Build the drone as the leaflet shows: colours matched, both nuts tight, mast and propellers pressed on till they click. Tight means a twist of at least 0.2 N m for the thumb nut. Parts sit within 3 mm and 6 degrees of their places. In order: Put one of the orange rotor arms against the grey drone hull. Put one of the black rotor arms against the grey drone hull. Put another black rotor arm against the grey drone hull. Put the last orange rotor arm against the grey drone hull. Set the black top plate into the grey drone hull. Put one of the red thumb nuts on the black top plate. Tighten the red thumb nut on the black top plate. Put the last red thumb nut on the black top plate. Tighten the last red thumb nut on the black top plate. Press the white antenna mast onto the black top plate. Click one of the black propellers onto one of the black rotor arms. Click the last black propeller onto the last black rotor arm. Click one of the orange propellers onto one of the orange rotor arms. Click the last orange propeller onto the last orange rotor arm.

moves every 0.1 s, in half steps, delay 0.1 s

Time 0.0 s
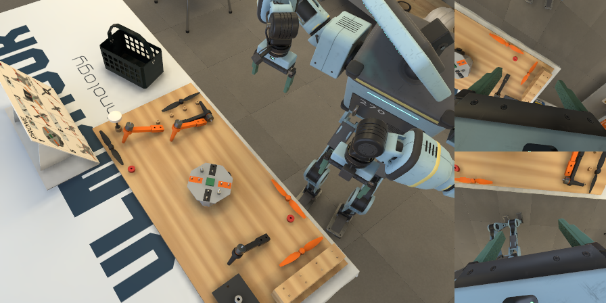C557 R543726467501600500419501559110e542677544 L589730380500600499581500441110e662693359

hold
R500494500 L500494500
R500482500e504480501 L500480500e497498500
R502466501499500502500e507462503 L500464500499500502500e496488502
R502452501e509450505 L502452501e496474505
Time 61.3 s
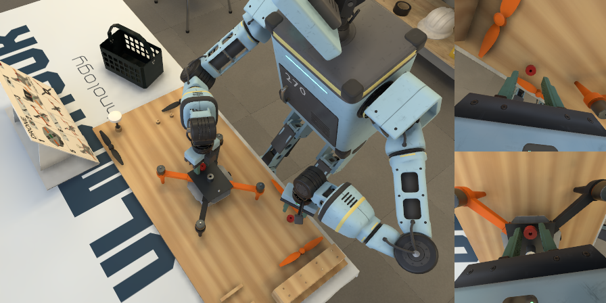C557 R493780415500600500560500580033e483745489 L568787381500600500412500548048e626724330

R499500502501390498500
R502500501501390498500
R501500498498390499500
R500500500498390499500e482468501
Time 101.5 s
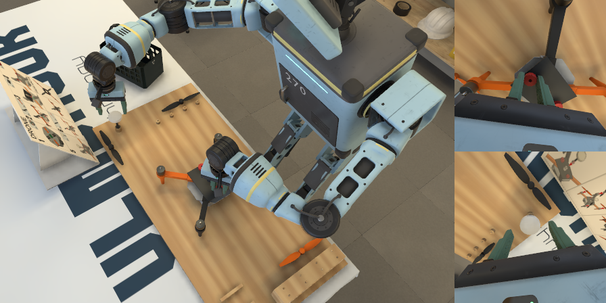C557 R413773464500600500401500487073e464709521 L507776395500600499408500540025e569724349

L500500500501612498500
L500500500501612498500
L500500500502612501500
L500500500502612501500
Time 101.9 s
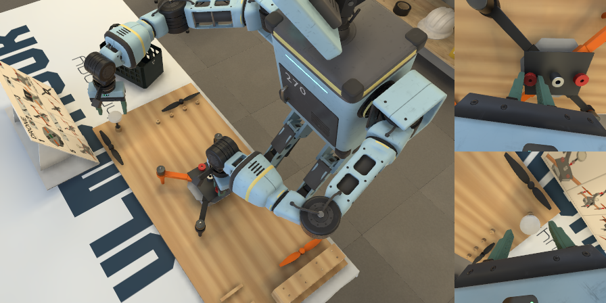C557 R413773464500600500401500487073e464709521 L507776395501600499469501595025e567718348

L500500500501612498500
L500500500501612498500
L500500500501612498500
L500500500501612498500
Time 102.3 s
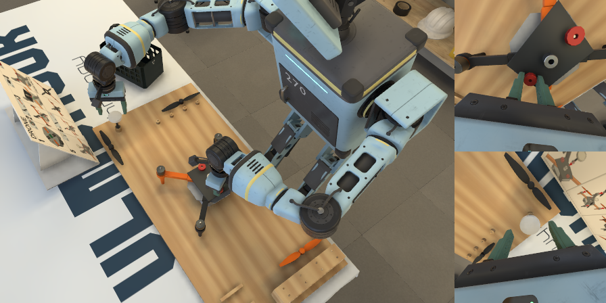C557 R413773464500600500401500487073e464709521 L507776395500600499552501586025e566714347

L500500500503612500500
L500500500503612500500
L500500500501612498500
L500500500500612500500
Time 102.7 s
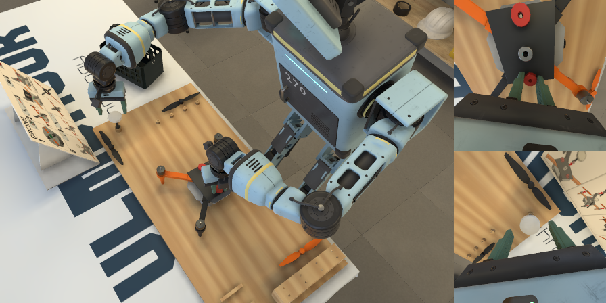C557 R413773464500600500401500487073e464709521 L507776395500600500599500517025e566711346

L500500500500612500500
L500500500501612498500e494480501
L500500500501612498500
L500500500500612500500
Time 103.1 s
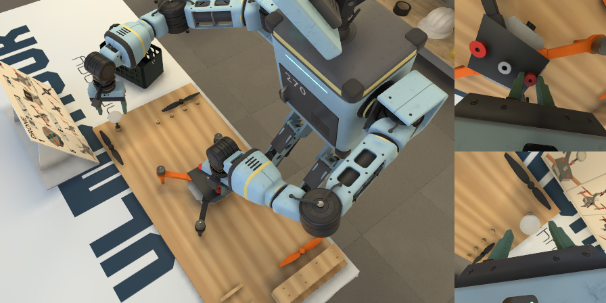C557 R413773464500600500401500488073e464709521 L507777395500600499577500437025e565707346

L500500500500612500500
L500500500501612498500
L500500500501610498500
L500500500502602501500
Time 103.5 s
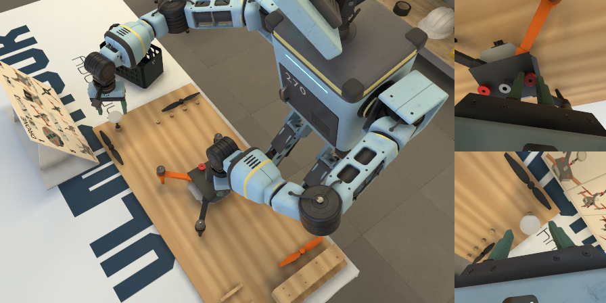C557 R413773464500600501401500487073e464709521 L507777395500600499503499400025e564704346

L500500500502584501500
L500500500500550500500
hold
hold
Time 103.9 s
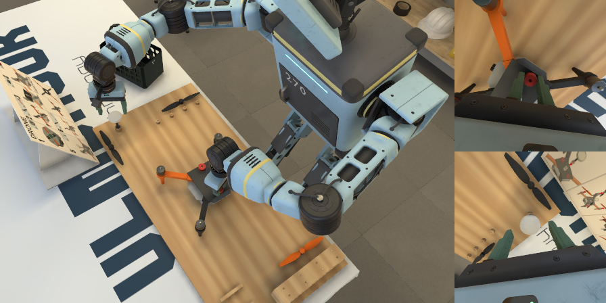C557 R413773464500600500401500487073e464709521 L507777395500600499445499416025e564703346

hold
L500500500500464500510
L500500500500426500508
L500500500500406500500
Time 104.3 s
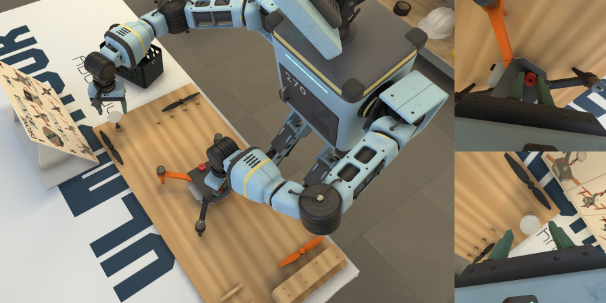C557 R413773464500600500401500487073e464709521 L507777395500600499454499411030e564703346

L500500500500394500500e500504500
L500500500498390499500
L500500500498388499500
L500500500499388502500
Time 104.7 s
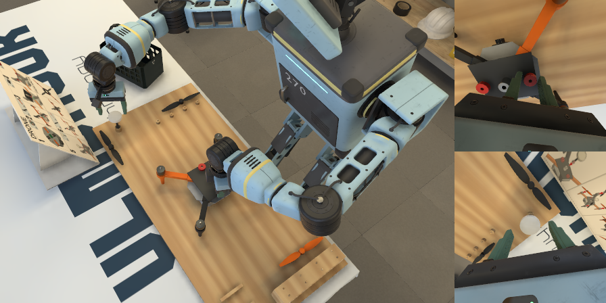C557 R413773464500600500401500487073e464709521 L507777395500600499530499404033e564705346

L501500498499388502500
L500500500500388500500
L500500500500388500500
L500500500500390500500
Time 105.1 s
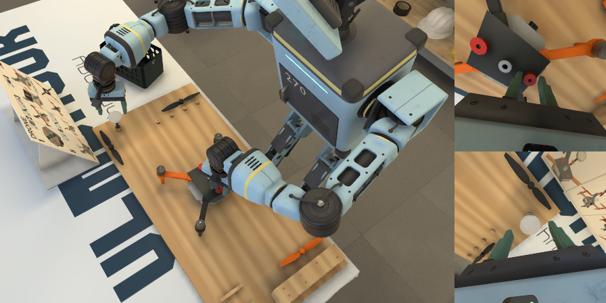C557 R413773464500600500401500487073e464709521 L507777395500600499592499460033e565708346

L500500500499390502500
L500500500497388500500
L502502501498388499500
L499500502499390502500
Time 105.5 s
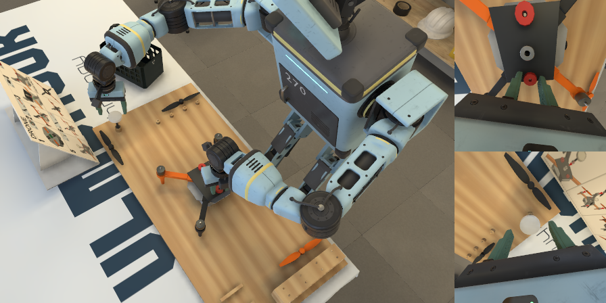C557 R413773464500600500401500487073e464709521 L507777395500600499591500543033e566712346

L500500500499390502500
L500500500500388500500
L500502500500388500500e503514503
L500500500499388502500
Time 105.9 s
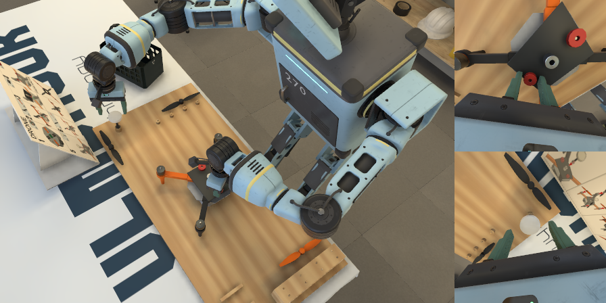C557 R413773464500600500401500487073e464709521 L507777395500600500528500596033e567716347

L500500500497388500500
L500500500498390499500
L499500502500390500500
L500500500499388502500
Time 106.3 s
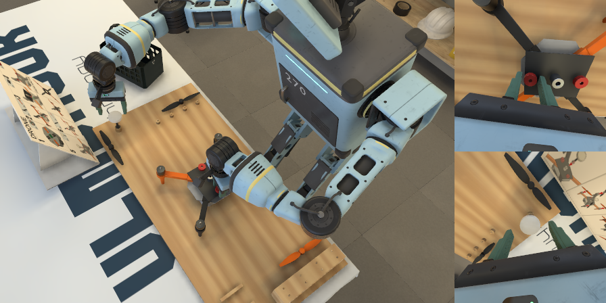C557 R413773464500600500401500487073e464709521 L507777395500600499446501584033e568720348

L500500500499388502500
L500500500500390500500
L500502500498390499500
L500502500497400500500
